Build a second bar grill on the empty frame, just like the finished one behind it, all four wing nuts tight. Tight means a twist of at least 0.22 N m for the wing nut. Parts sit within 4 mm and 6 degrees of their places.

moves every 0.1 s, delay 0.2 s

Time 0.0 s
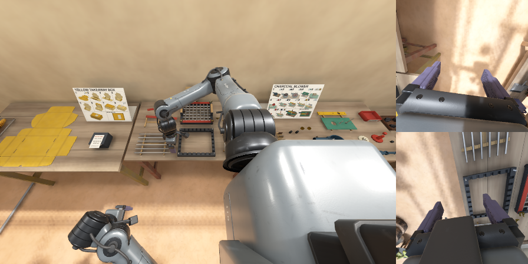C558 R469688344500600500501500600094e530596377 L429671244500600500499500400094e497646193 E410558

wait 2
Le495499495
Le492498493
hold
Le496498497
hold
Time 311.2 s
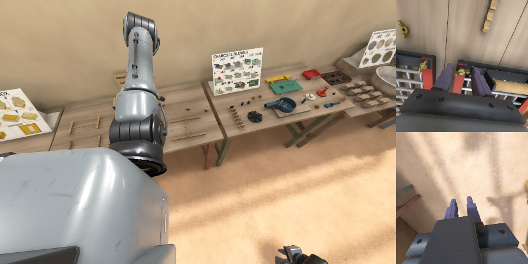C558 R601715211500600500509500400024e549615169 L425688398500600500535500406044e453552375 E585558

L500500501500446500500
L500499500500446500500
L500500500500446500500
L500500500499446500500e485497496
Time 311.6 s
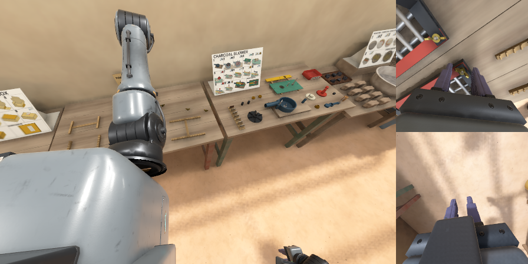C558 R597710211500600500509500400024e544610169 L421683399500600500592500460044e445545374 E585558

L500500500499447500500
L500500500500447500500
L500500500500446500500
L500500500500446500500
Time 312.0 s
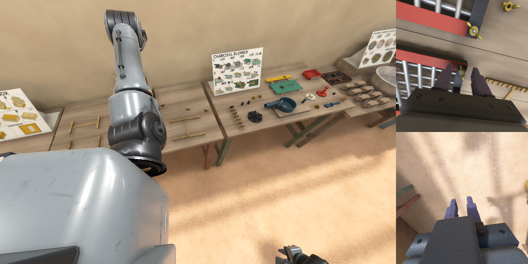C558 R601714211500600500509500400024e549615169 L425688398500600500591500541044e443548372 E585558

L500500500500447500500
L500500500500447500500
L500500500500446500500
L500500500499446500500e479501491
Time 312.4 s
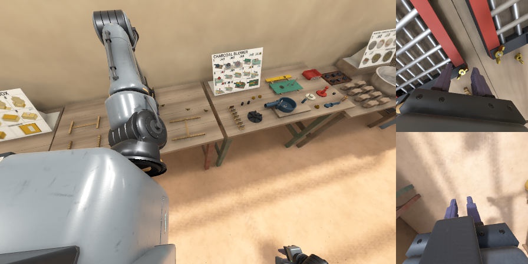C558 R601715211500600500509500400024e549615169 L424688398501600500533500594044e437548370 E585558

L500499500499447500500
L500499500500447500500
L499500500500446500500
L500501500500446500500
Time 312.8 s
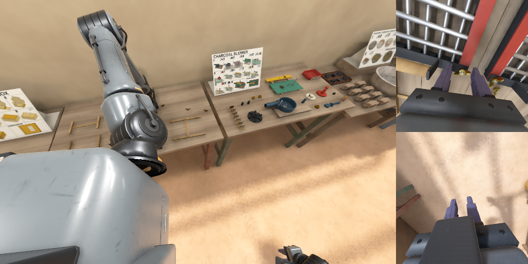C558 R601714211500600500509500400024e549615169 L425688398501600500462500593044e428548366 E585558

L500500500499447500500
L500500500500447500500
L499500500500447500500
L500500500500447500500
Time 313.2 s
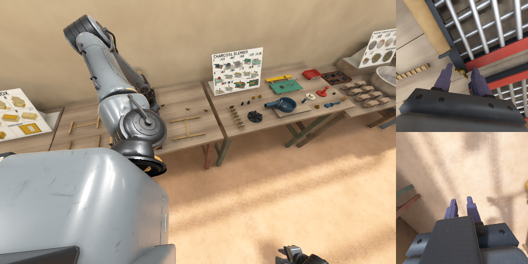C558 R601714211500600500509500400024e549615169 L425688398500600500403500526044e419551362 E585558

L500500500500459500500
L500500500500480500500
hold
hold
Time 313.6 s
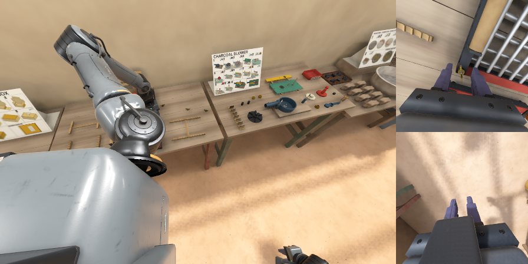C558 R601714211500600500509500400024e549615169 L425688398500600500409500459044e411555357 E585558

L500500500500500500460
L500500500500500500460
L500500500500500500460
hold
L500500500500500500460
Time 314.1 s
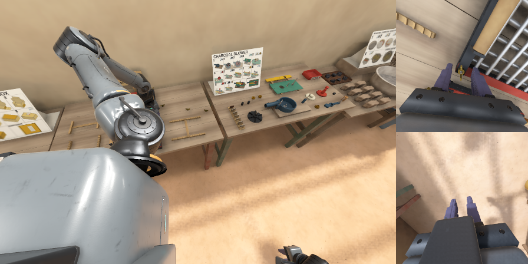C558 R601714211500600500509500400024e549615169 L425688398500600500414500450044e411556357 E585558

hold
L499500499
hold
hold
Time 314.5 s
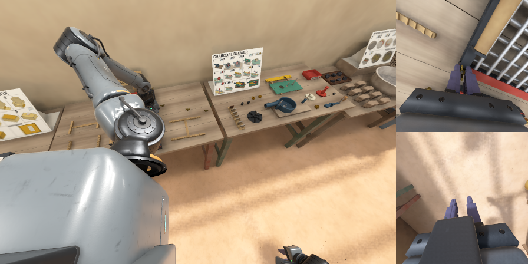C558 R601714211500600500509500400024e549615169 L425688398500600501414500450013e411556357 E585558

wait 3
L499500499500522500500
L499500499500544500500
L499500499500551500500
L499500499500552501500
L499500499500553501500
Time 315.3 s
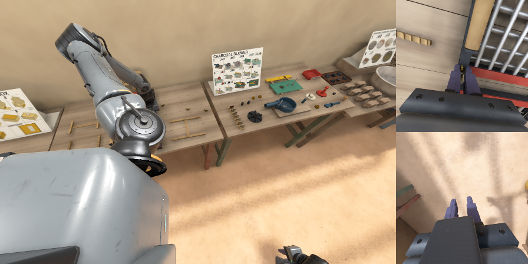C558 R601714211500600500509500400024e549615169 L425688398501600501405501470013e414554359 E585558

L499500499500552501500
L499500499500552501500
L499500499500552501500
L499500499500552501500
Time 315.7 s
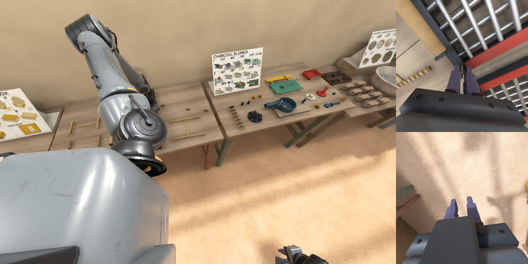C558 R601714211500600500509500400024e549615169 L425688398501600501416500555013e422550363 E585558

L500500499500552501500
L500500500500552501500
L500500499500552500500
L500500499500551500500
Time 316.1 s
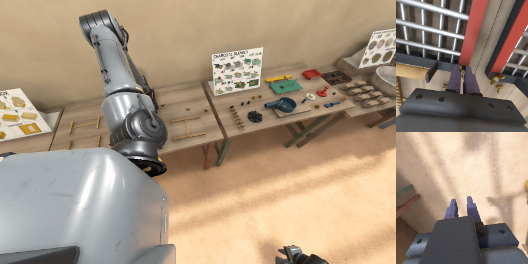C558 R601714211500600500509500400024e549615169 L424688398501600501480499598013e431548367 E585558

L500500499500551501500
L500500499500552501500
L500500499500552500500
L500500499500551500500
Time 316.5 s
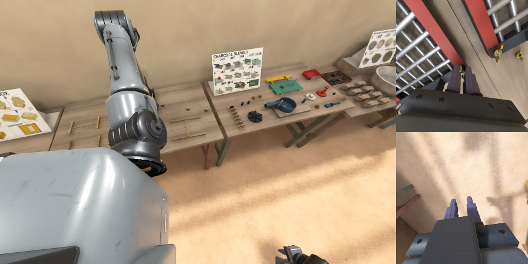C558 R601714211500600500509500400024e549615169 L424688398501600501555499583013e439548371 E585558

L500500499500551501500e510501503
L500500498500552501500
L500500498500552500500
L499500498500551500500
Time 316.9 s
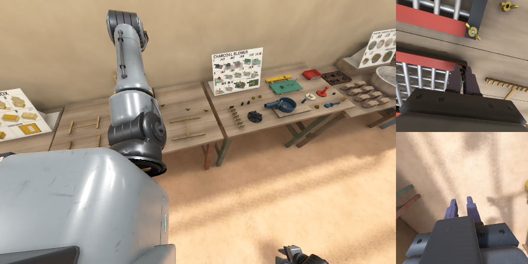C558 R601714211500600500509500400024e549615169 L425688398501600500598499520013e445549373 E585558

L499500498500551500500
L499500498500552500500
L499499498500550501500
L499499498500537501500
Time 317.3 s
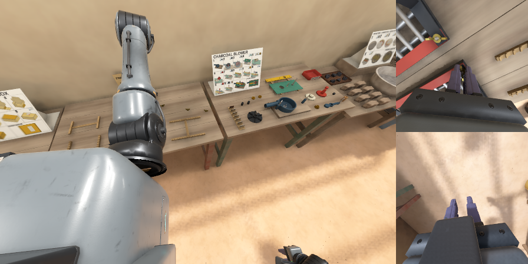C558 R601715211500600500509500400024e549615169 L425688398501600500584500445013e450551374 E585558

L499500499500484500500
hold
hold
hold
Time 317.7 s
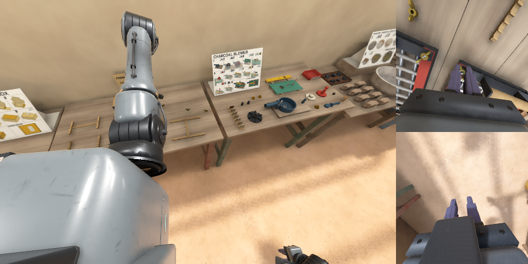C558 R601714211500600500509500400024e549615169 L425688398501600501561500421013e452551375 E585558

hold
L499500499500501500500
L499501499500503500500
L499501499499504500500
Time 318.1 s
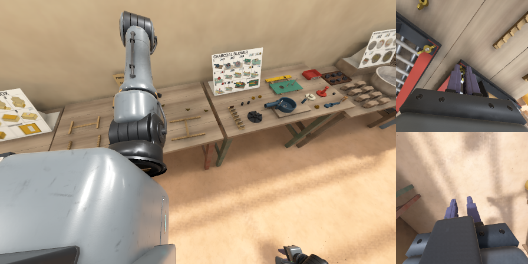C558 R601715211500600500509500400024e549615169 L425688398501600501568500426013e452551375 E585558

L499501499500505500500
L499501500500505500500
L499501500500505500500
L499500500500504501500
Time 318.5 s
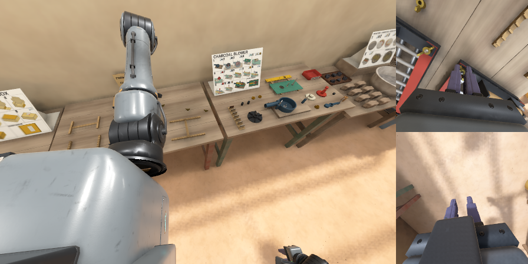C558 R601715211500600500509500400024e549615169 L425688398501600501564500423013e452551375 E585558

L499500500500503501500
hold
L499500499500502500500
L499500499500503500500
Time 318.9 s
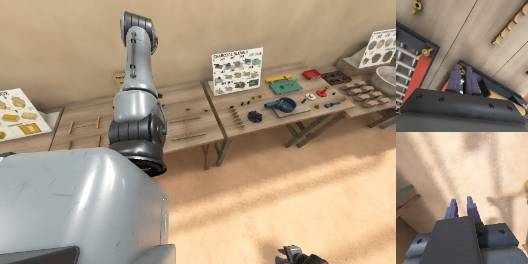C558 R601715211500600500509500400024e549615169 L425688398501600500560500420013e452551375 E585558

hold
hold
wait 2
L499500499500503501500
L499500499500505501500
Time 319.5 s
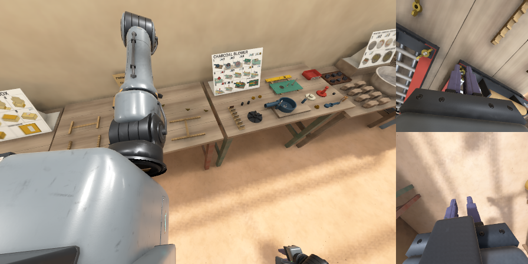C558 R601715211500600500509500400024e549615169 L425688398501600501559500419013e452551375 E585558

L499500499500506500500
L499500499500506500500
L499500499500505500500
L499500499500506500500
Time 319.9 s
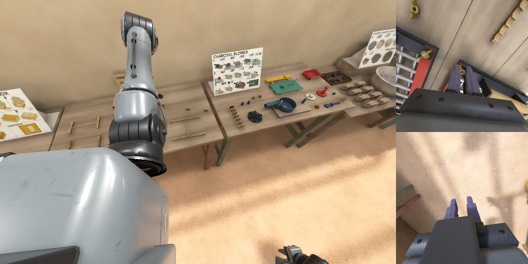C558 R601715211500600500509500400024e549615169 L425688398501600501555500417013e453552375 E585558

L499500499500506500500
L499500499500505500500
L499500499500504500500
hold
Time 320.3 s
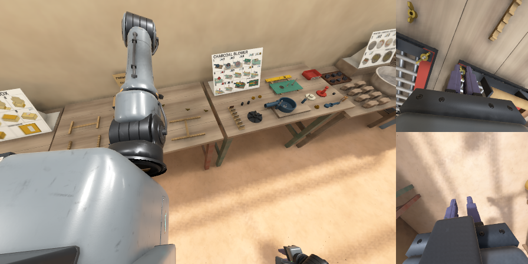C558 R601715211500600500509500400024e549615169 L425688398501600501549500413013e453552375 E585558

hold
hold
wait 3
L499500499500503501500
L499501499500504501500
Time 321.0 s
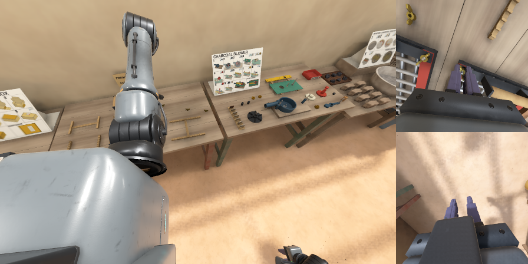C558 R601715211500600500509500400024e549615169 L425688398501600501546500411013e453552375 E585558

L499501499500505501500
L499501499500506500500
hold
hold
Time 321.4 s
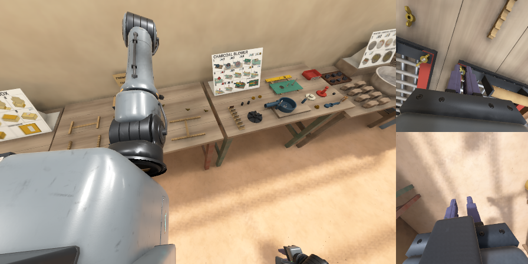C558 R601715211500600500509500400024e549615169 L425688398501600501543500410013e453552375 E585558

L499501499500502501521
hold
hold
hold
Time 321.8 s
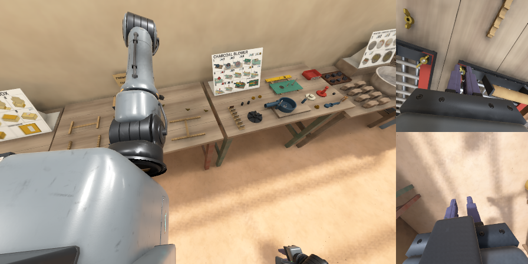C558 R601715211500600500509500400024e549615169 L425688398501600501540500409013e453552375 E585558

hold
hold
L500499501
L500495501
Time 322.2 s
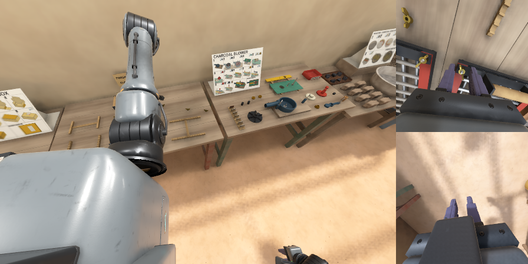C558 R601715211500600500509500400024e549615169 L425688398501600501539500408034e454552375 E585558

L501489500
L501480500
L500475501
L500479501
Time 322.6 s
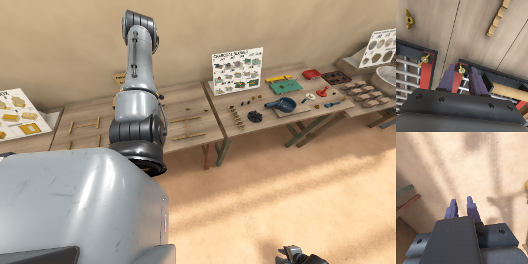C558 R601715211500600500509500400024e549615169 L425686398500600501539500408034e454550374 E585558

L501487500
hold
L500499500
hold
